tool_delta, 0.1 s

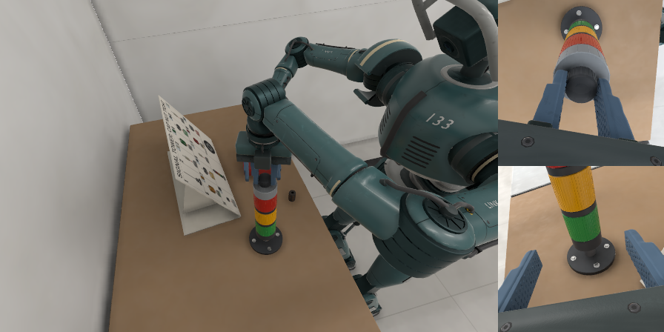R 9 607 526, 1 29 -96, -100 -1 -2, 85. L 11 465 396, 0 100 -1, 99 0 -14, 29. Base. Camera 757, -4 73 68, 100 5 0

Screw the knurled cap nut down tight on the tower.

R500500500 L501501500499501552490 B500500500
